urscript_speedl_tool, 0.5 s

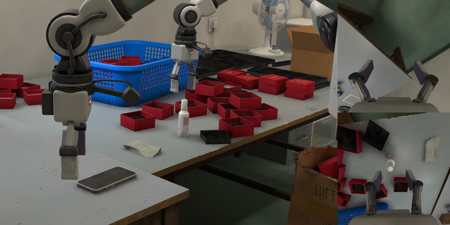R 56 386 1629, -1 100 -2, -73 -2 -69, 60. L -144 337 834, 0 100 0, 4 0 -100, 96. Camera 1297, 1 28 96, 100 -3 0

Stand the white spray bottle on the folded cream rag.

speedl(in_tool([-0.001, -0.006, 0.000, 0.00, 0.00, 0.00]), a=5) # right
rq_move(95) # right
speedl(in_tool([-0.001, 0.001, 0.001, 0.00, 0.00, 0.00]), a=5) # left
rq_move(0) # left
